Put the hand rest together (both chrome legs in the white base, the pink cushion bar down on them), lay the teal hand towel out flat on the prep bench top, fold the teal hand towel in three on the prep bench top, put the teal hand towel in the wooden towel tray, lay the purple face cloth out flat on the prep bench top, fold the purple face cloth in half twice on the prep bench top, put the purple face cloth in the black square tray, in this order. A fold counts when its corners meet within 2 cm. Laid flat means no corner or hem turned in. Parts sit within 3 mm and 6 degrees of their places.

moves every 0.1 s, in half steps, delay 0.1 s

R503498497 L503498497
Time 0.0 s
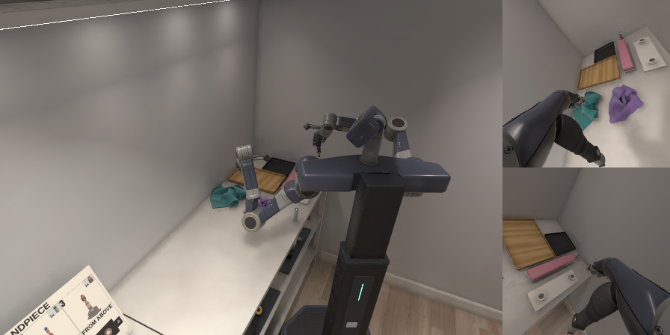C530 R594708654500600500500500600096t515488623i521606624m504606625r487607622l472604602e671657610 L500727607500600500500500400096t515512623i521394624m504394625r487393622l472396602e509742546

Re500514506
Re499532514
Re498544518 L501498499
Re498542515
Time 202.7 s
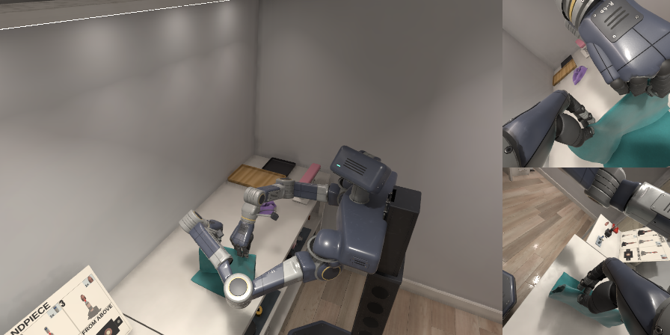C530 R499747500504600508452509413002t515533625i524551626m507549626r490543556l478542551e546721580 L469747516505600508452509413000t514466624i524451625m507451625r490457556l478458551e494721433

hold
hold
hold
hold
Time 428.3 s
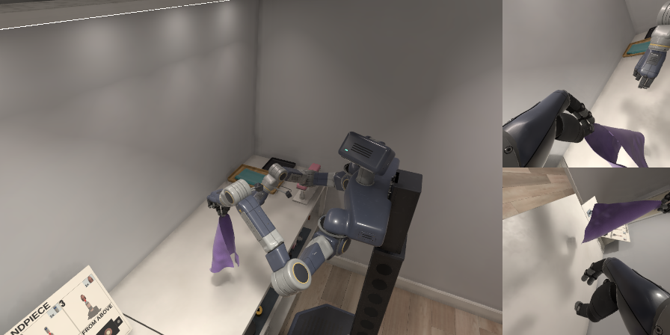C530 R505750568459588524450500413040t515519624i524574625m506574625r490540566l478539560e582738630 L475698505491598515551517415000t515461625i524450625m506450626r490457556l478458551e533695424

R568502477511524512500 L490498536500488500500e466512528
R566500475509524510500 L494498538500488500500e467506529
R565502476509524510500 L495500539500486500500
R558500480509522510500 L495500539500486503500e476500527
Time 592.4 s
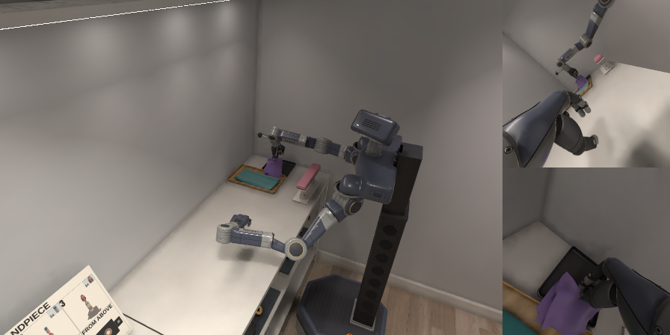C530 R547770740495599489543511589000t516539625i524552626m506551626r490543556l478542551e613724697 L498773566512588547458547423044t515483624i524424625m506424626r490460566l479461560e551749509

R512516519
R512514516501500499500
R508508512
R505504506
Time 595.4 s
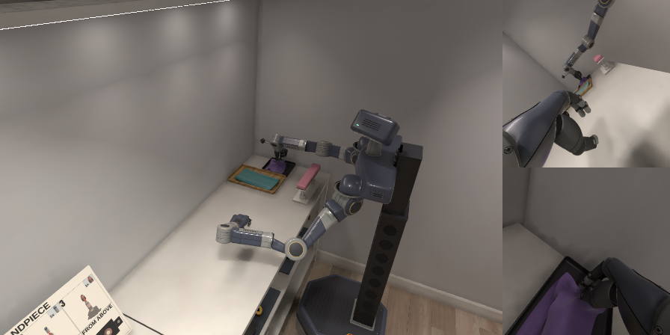C530 R555783756501600502543498590000t516539625i524552626m506551626r490543556l478542551e615729697 L498773566512588547458547423044t515483624i524424625m506424626r490460566l479461560e551749509

R509510510507500496500
R508508509507500496500
R508506509506502497500
R507502507
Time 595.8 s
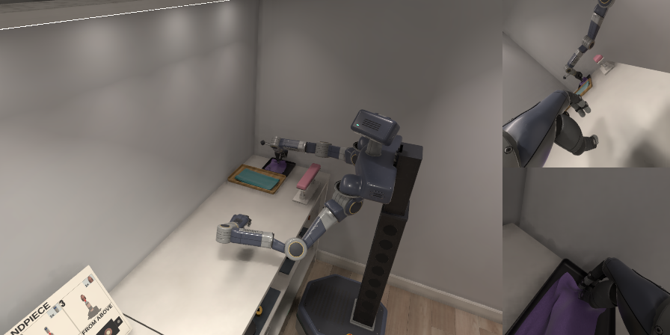C530 R557785759504600507543492590000t516539625i524552626m506551626r490543556l478542551e615730696 L498773566512588547458547423044t515483624i524424625m506424626r490460566l479461560e551749509

R504500504503500500500
hold
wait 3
R501500499
R501504499
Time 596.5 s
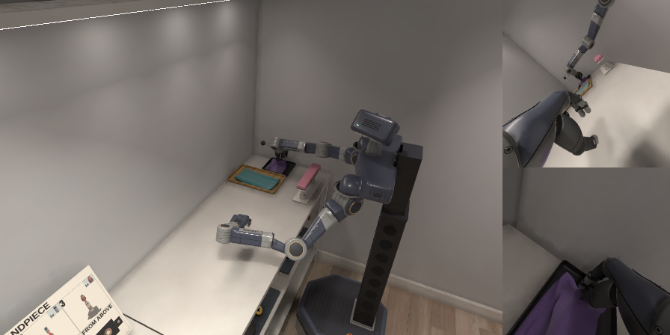C530 R557786760504600508544491590000t516539625i524552626m506551626r490543556l478542551e614730696 L498773566512588547458547423044t515483624i524424625m506424626r490460566l479461560e551749509

R503506497
R503506497
R501504499
R503502497
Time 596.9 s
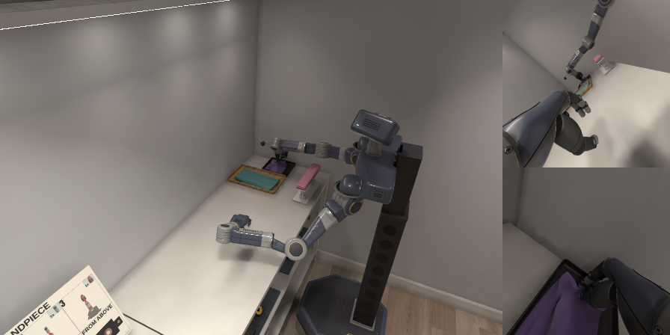C530 R557787760504600508544491590000t516539625i524552626m506551626r490543556l478542551e614730696 L498773566512588547458547423044t515483624i524424625m506424626r490460566l479461560e551749509

hold
hold
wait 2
Rt499504498
Rt499497499
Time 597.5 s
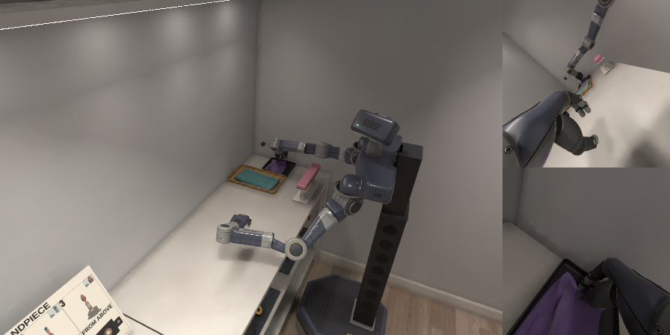C530 R557788760504600508544491590000t516539625i524552626m506551626r490543556l478542551e614731696 L498773566512588547458547423044t515483624i524424625m506424626r490460566l479461560e551749509

Rt499497499
Rt498495500
Rt498493500
Rt498492500
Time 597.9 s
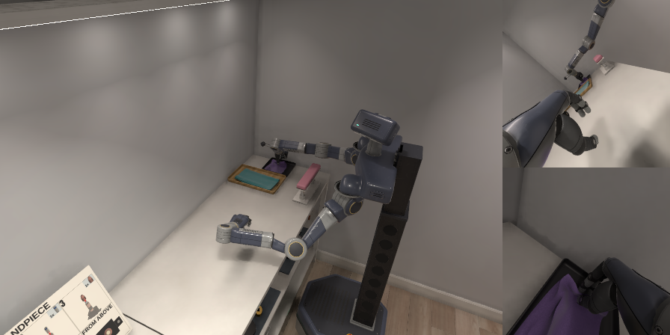C530 R557788760504600508544491590000t514530626i522544623m506544622r490543556l478542551e614731696 L498773566512588547458547423044t515483624i524424625m506424626r490460566l479461560e551749509

Rt498492500
Rt498491499
Rt498491500
Rt498491499
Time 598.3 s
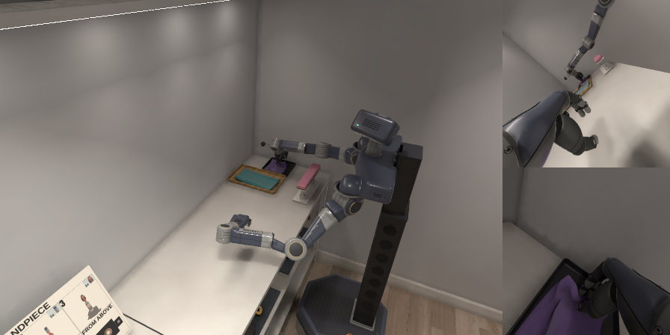C530 R557788760504600508544491590007t512520625i521541622m505542621r490543556l478542551e614731696 L498773566512588547458547423044t515483624i524424625m506424626r490460566l479461560e551749509

Rt499493499
hold
hold
R503496500
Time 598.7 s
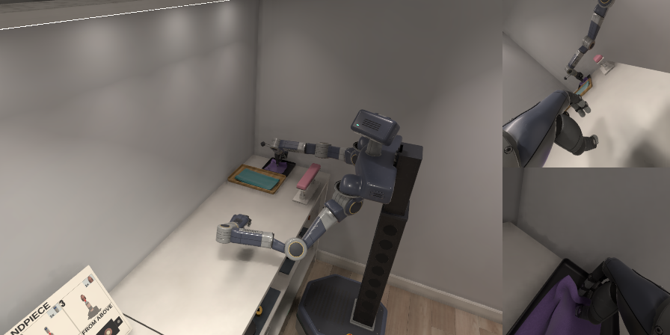C530 R557788760504600508544491590015t511512625i521541622m505542621r490543556l478542551e614731696 L498773566512588547458547423044t515483624i524424625m506424626r490460566l479461560e551749509

R503492500501500499500
R504484502506500497500t500501500
R504476504507500496500e497486503
R504470504
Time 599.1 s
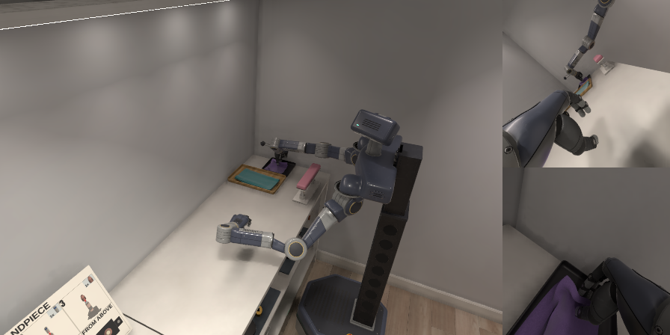C530 R557785760505599511543488589015t511512624i521541622m505542621r490543556l478542551e614730696 L498773566512588547458547423044t515483624i524424625m506424626r490460566l479461560e551749509

R503468500501500499500
R504468499
R504468499
R503470492499500501500
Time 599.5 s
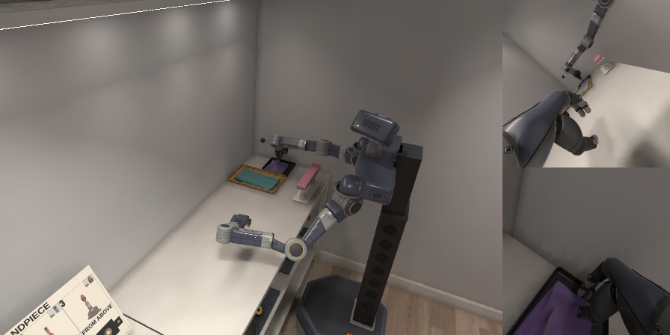C530 R557779761507599512543486589014t511512624i521541622m505542621r490543556l478542551e615727697 L498773566512588547458547423044t515483624i524424625m506424626r490460566l479461560e551749509

R501474483497500503500
R500480476494500503500
R499484472494500503500
R497486470494500503500
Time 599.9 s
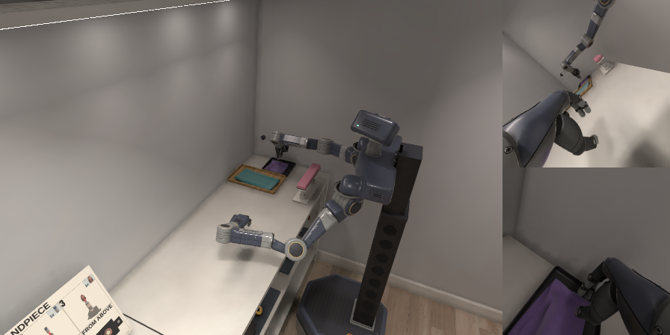C530 R557774757505599509543490589014t511512624i521541622m505542621r490543556l478542551e617725699 L498773566512588547458547423044t515483624i524424625m506424626r490460566l479461560e551749509

R499488469494500503500
R497488467493500504500
R497490467493500504500
R496494469494500503500
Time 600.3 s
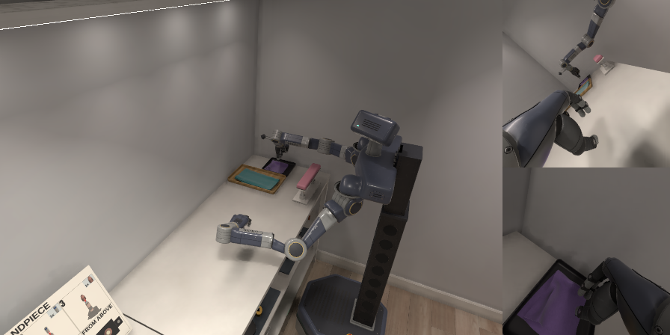C530 R556771750502600505544495590014t511512624i521541622m505542621r490543556l478542551e619726700 L498773566512588547458547423044t515483624i524424625m506424626r490460566l479461560e551749509

R496496469494500503500e496496498
R495496467494500503500
R496496466494500503500
R496500466494500503500
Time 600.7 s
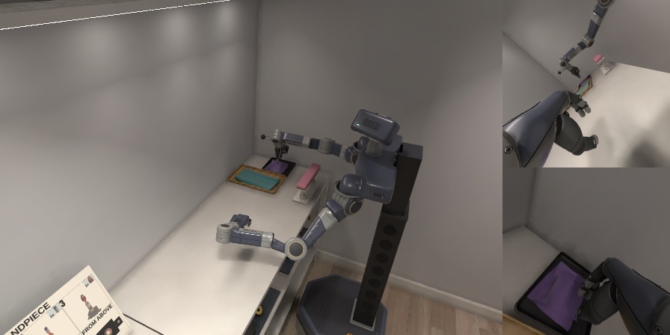C530 R554770742500600501544499590014t511512624i521541622m505542621r490543556l478542551e619726700 L498773566512588547458547423044t515483624i524424625m506424626r490460566l479461560e551749509

R495500467494500503500
R494500470494500503500
R497498476496500501500
R498498483
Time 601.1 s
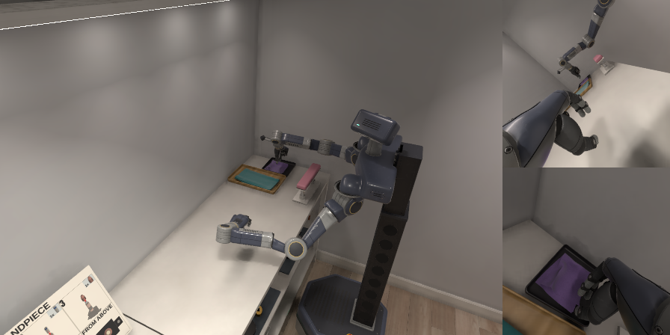C530 R553770736499600497544504590014t511512624i521541622m505542621r490543556l478542551e619727699 L498773566512588547458547423044t515483624i524424625m506424626r490460566l479461560e551749509

R501498489499500501500
hold
hold
hold
hold
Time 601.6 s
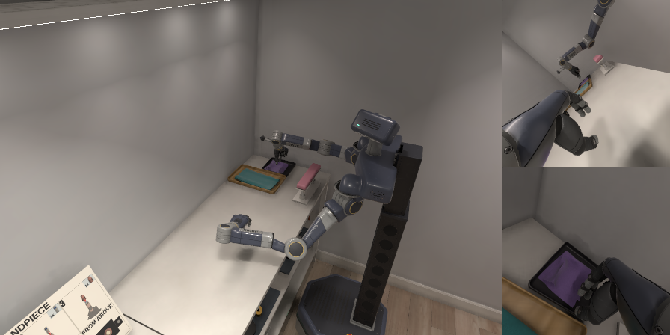C530 R552770734498600496544505590014t511512624i521541622m505542621r490543556l478542551e619728699 L498773566512588547458547423044t515483624i524424625m506424626r490460566l479461560e551749509

R501500499
L501494499
Re496488498 L501486499e497488503
R503500500e497482497 L503478500e497478503
Re497482494 L503472500e499470501
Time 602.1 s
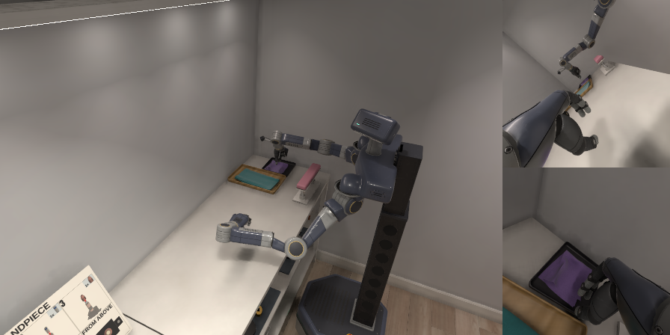C530 R552770733498600496544505590014t511512624i521541622m505542621r490543556l478542551e619727699 L498771566512588547458547423044t515483624i524424625m506424626r490460566l479461560e551748509

R503502500e497484494 L503466500e499466501
Re496480493 L503462500e497462503
Re496478493 L503462500e497460503
Re496480493 L503464500e497462503
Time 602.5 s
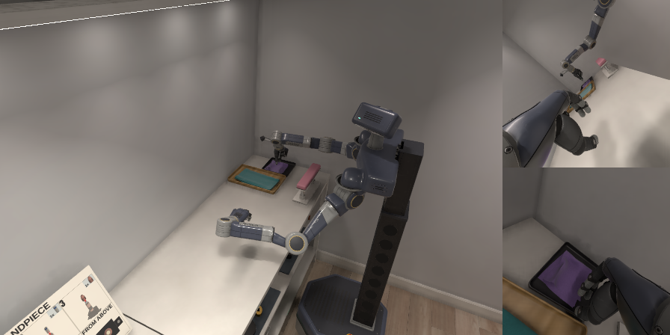C530 R552770734498600496544505590014t511512624i521541622m505542621r490543556l478542551e619723698 L498763566512588547458547423044t515483624i524424625m506424626r490460566l479461560e551741509

Re496482493 L501466499e497466503
R501496499e496482493 L501470499e497470503
Re495486494 L503478500e497476503
L503486500
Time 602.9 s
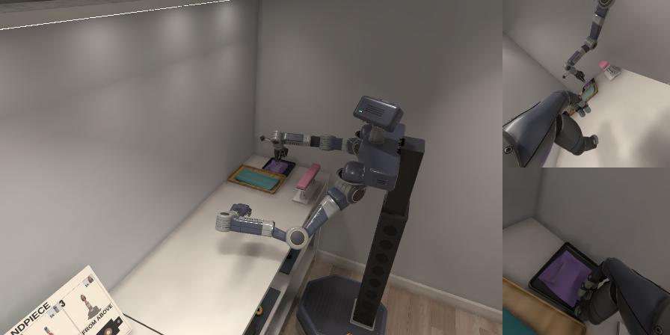C530 R552770733498600496544505590014t511512624i521541622m505542621r490543556l478542551e619719697 L498756566512588547458547423044t515483624i524424625m506424626r490460566l479461560e551733509

Re496496496 L503492500e497492503
hold
hold
hold
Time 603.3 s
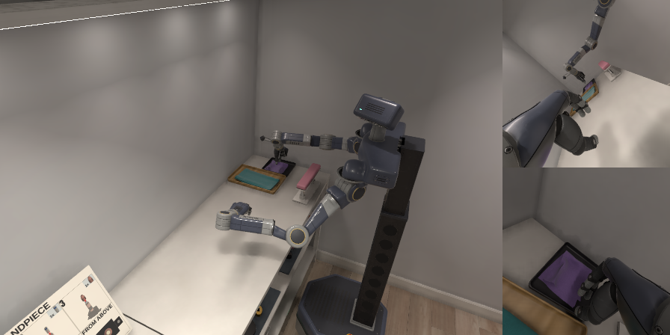C530 R552770734498600496544505590014t511512624i521541622m505542621r490543556l478542551e619718697 L498755566512588547458547423044t515483624i524424625m506424626r490460566l479461560e551731509

hold
R503498500500496500500
R504498499497492500500
R506500497497486500500
R507502499500480500500
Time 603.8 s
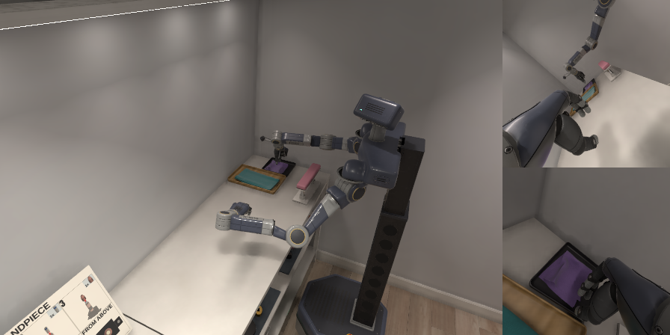C530 R552770733498600495541505591014t511512624i521541622m505542621r490543556l478542551e620718697 L498755566512588547458547423044t515483624i524424625m506424626r490460566l479461560e551731509

R507502499500474500500
R507502499499470499500
R507502499497470500500
R509504498497470500500
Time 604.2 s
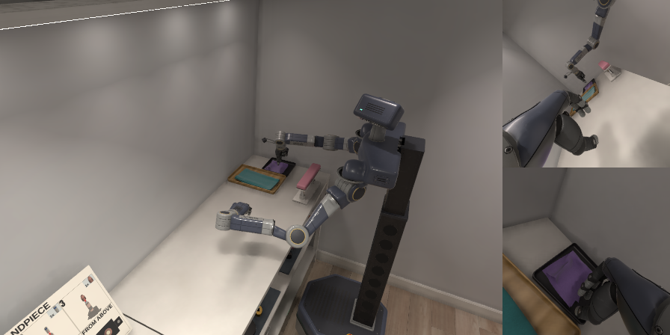C530 R553771733500600494523506597014t511512624i521541622m505542621r490543556l478542551e626720699 L498755566512588547458547423044t515483624i524424625m506424626r490460566l479461560e551731509

R509504498497468500500e531502510
R509502498500470500500
R510502499500470500500
R509504498497470500500
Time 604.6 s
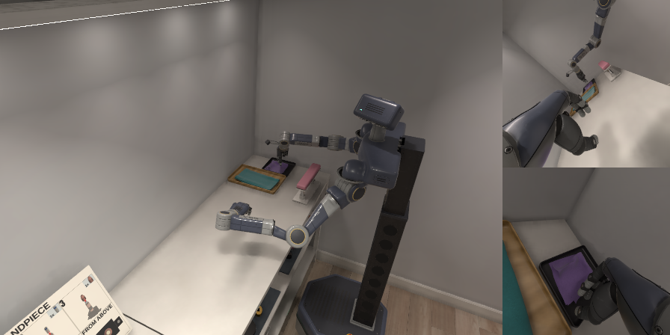C530 R555772733502600493500507600014t511512624i521541622m505542621r490543556l478542551e633721701 L498755566512588547458547423044t515483624i524424625m506424626r490460566l479461560e551731509

R509502498497470500500
R507502499497470500500
R508502500497470500500e527498506
R509502498500470500500
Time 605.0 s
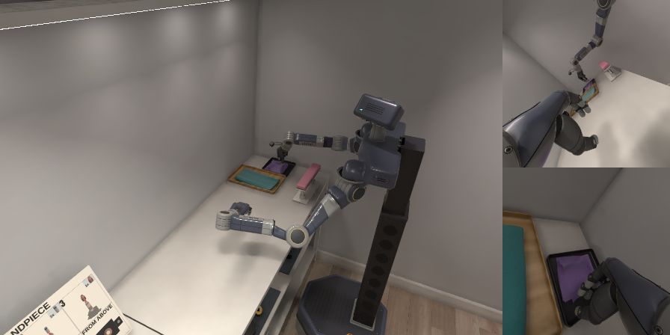C530 R556773733504600492476509597014t511512624i521541622m505542621r490543556l478542551e640722702 L498755566512588547458547423044t515483624i524424625m506424626r490460566l479461560e551731509

R509502498500470500500
R507502496497468500500
R507502499497470500500
R507502499497470500500
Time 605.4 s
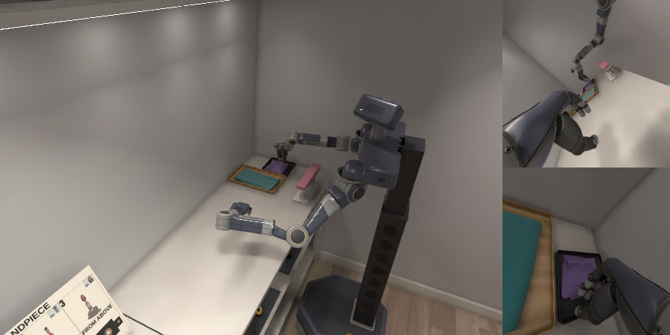C530 R558774732507599492454510588014t511512624i521541622m505542621r490543556l478542551e646722703 L498755566512588547458547423044t515483624i524424625m506424626r490460566l479461560e551731509

R509504498497470500500e518496502
R510502499500470500500
R508502500500470500500
R509504498497470500500
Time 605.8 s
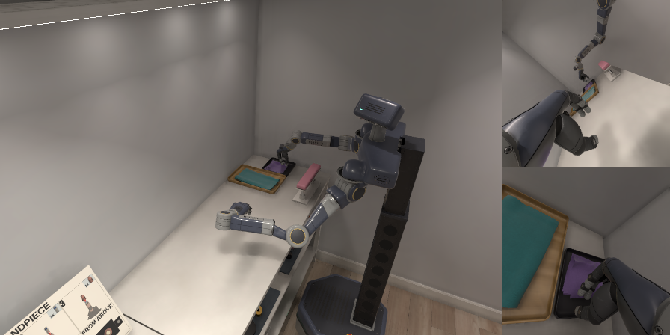C530 R559774732509599493435511575014t511512624i521541622m505542621r490543556l478542551e650722703 L498755566512588547458547423044t515483624i524424625m506424626r490460566l479461560e551731509

R507504496497470500500
R507504496497468500500
R509502498499468501500
R509502498500470500500e507494502
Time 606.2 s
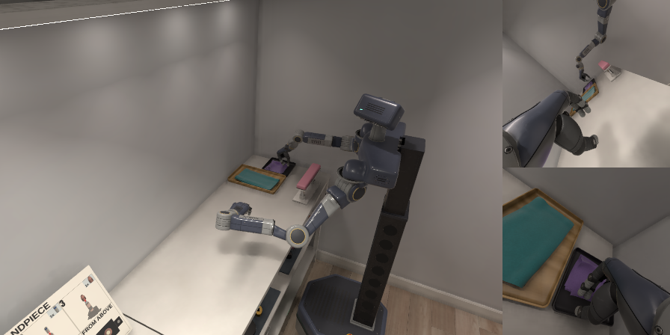C530 R561776732511599494419513557014t511512624i521541622m505542621r490543556l478542551e653723703 L498755566512588547458547423044t515483624i524424625m506424626r490460566l479461560e551731509

R507502499499470499500
R507502499499470499500
R507504496497474500500
R507502496497478500500
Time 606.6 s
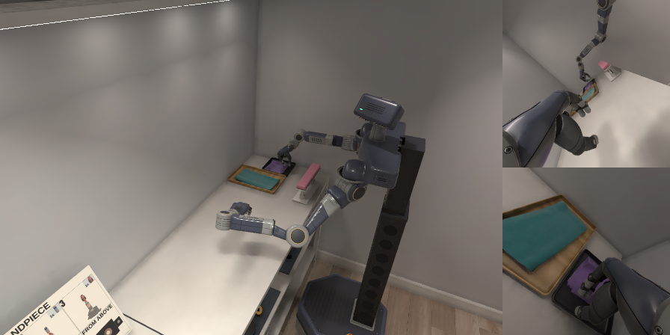C530 R562776732513599496408514537014t511512624i521541622m505542621r490543556l478542551e655722703 L498755566512588547458547423044t515483624i524424625m506424626r490460566l479461560e551731509

R506500497500484500500
R504500499500490500500
hold
R501498499500498500500
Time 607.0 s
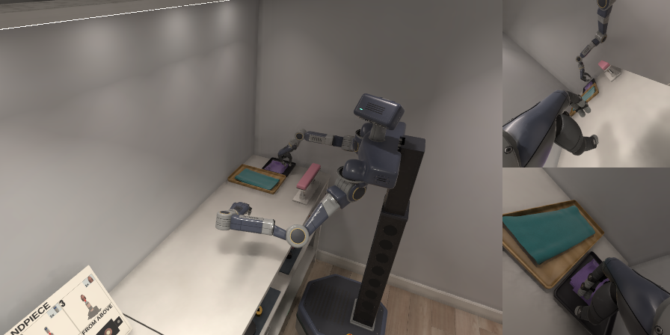C530 R563777731514599497404514524014t511512624i521541622m505542621r490543556l478542551e655722703 L498755566512588547458547423044t515483624i524424625m506424626r490460566l479461560e551731509

hold
hold
R501500501
R500502503
R497506506
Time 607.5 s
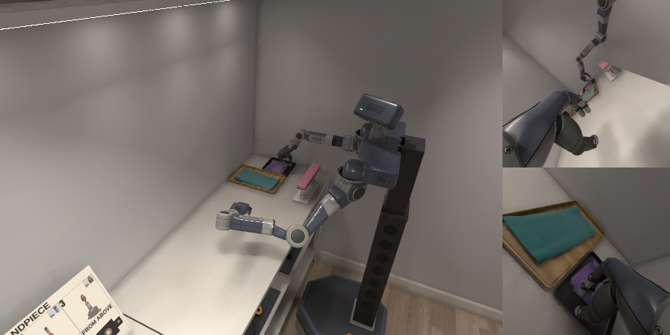C530 R563777732514599497404514523014t511512624i521541622m505542621r490543556l478542551e655722703 L498755566512588547458547423044t515483624i524424625m506424626r490460566l479461560e551731509

R497510508
R495512512499500499500
R492514515
R491514517
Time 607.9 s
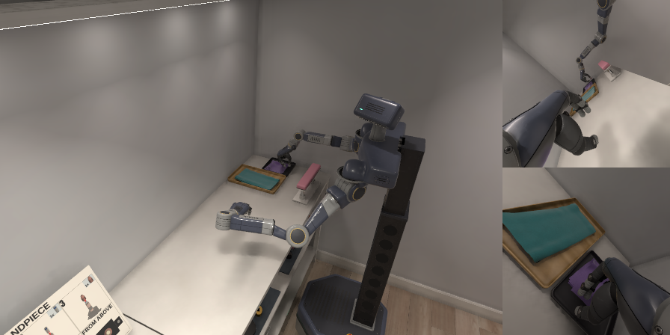C530 R562779734514599496404515523014t511512624i521541622m505542621r490543556l478542551e652723703 L498755566512588547458547423044t515483624i524424625m506424626r490460566l479461560e551731509

R491514514
R494516514501500499500
R495520512
R497518508
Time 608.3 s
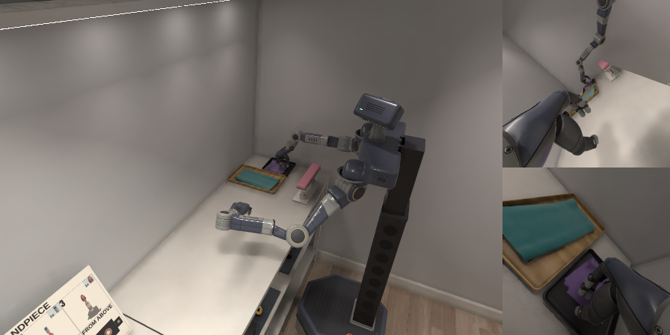C530 R560783737515599496404516523014t511512624i521541622m505542621r490543556l478542551e648723702 L498755566512588547458547423044t515483624i524424625m506424626r490460566l479461560e551731509

R500514503
R503510503
R501506501
hold
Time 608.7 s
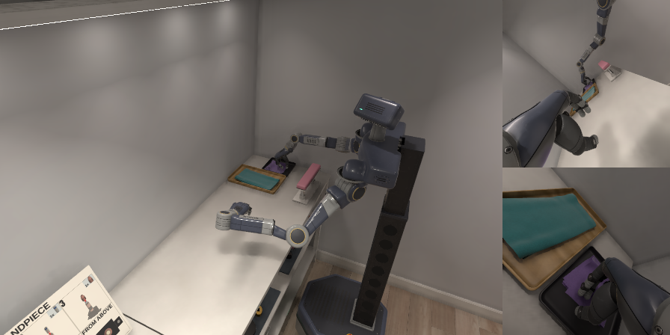C530 R559787739515599497404516523014t511512624i521541622m505542621r490543556l478542551e646724702 L498755566512588547458547423044t515483624i524424625m506424626r490460566l479461560e551731509

R501500499
hold
hold
R503502497
R503506497
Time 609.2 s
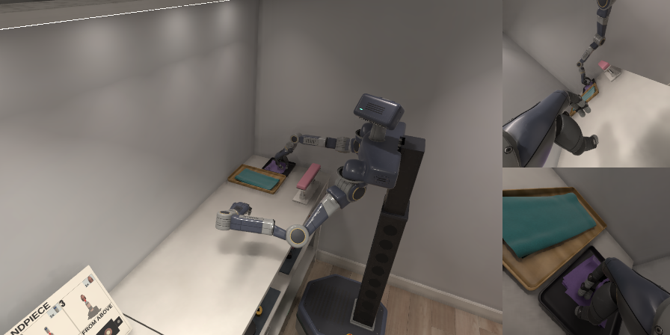C530 R559787739515599497404516523014t511512624i521541622m505542621r490543556l478542551e645724702 L498755566512588547458547423044t515483624i524424625m506424626r490460566l479461560e551731509

R501506499
R500504500
R500502500
hold
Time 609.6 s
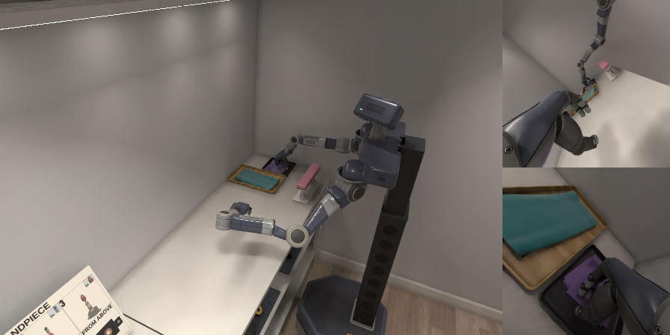C530 R559789739515599496404516523014t511512624i521541622m505542621r490543556l478542551e645725701 L498755566512588547458547423044t515483624i524424625m506424626r490460566l479461560e551731509

R499500496
R497500494
R496500496e493492504
R497498497
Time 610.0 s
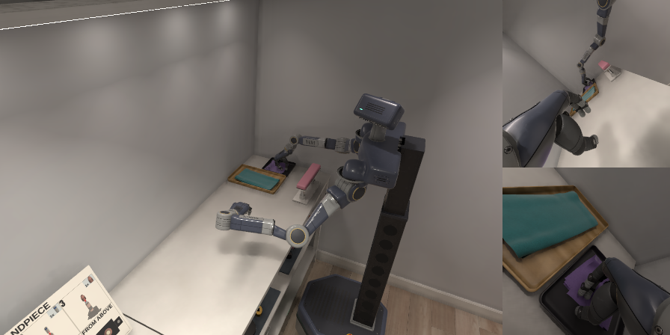C530 R558789738515599497404516523014t511512624i521541622m505542621r490543556l478542551e645725701 L498755566512588547458547423044t515483624i524424625m506424626r490460566l479461560e551731509

R497498497
R496498496
R499500496
R500500497
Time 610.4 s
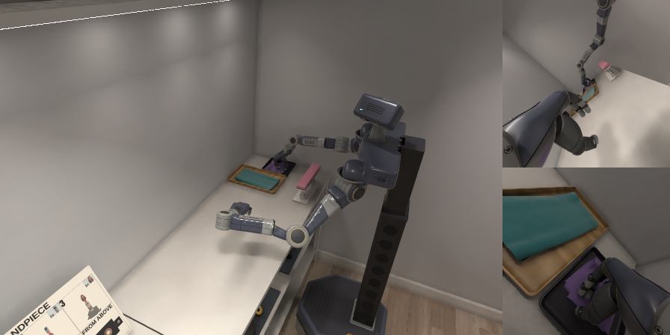C530 R557789738515599497404516523014t511512624i521541622m505542621r490543556l478542551e644724702 L498755566512588547458547423044t515483624i524424625m506424626r490460566l479461560e551731509

hold
R501498499
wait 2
R501500499
R501502499
hold
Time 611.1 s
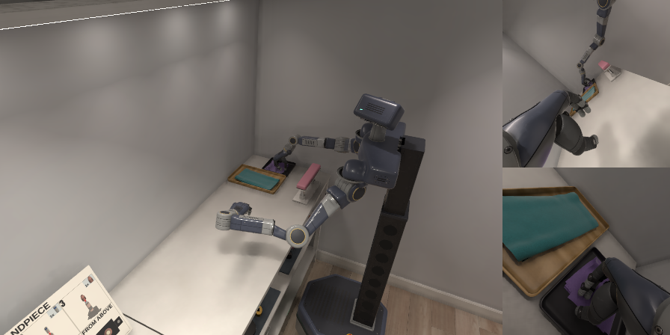C530 R557790738515599497404516523014t511512624i521541622m505542621r490543556l478542551e644724702 L498755566512588547458547423044t515483624i524424625m506424626r490460566l479461560e551731509

hold
R499498499
R497498497
R496498496
R496498496
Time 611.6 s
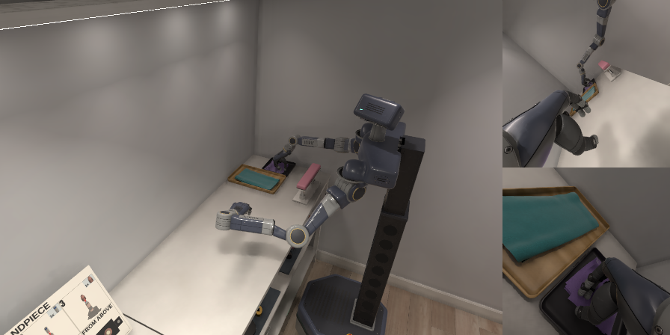C530 R556790737515599496404516523014t511512624i521541622m505542621r490543556l478542551e643724701 L498755566512588547458547423044t515483624i524424625m506424626r490460566l479461560e551731509

R497498497
R499498496
hold
hold
